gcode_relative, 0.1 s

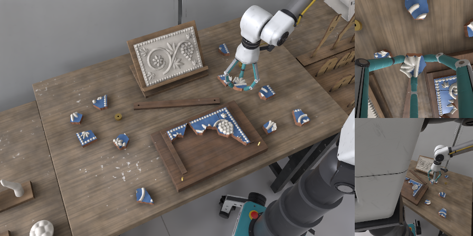R 339 -334 95, 0 0 -100, -12 99 0, 43, tips 0 -27 199, 25 15 199, -24 15 199. Base. Camera 264 446 997, 21 -50 -84, -92 -39 0

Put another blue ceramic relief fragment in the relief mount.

G91 G1 X1.4 Y16.8 Z-0.1 A-0.1 B0.0 C4.0 S28.7
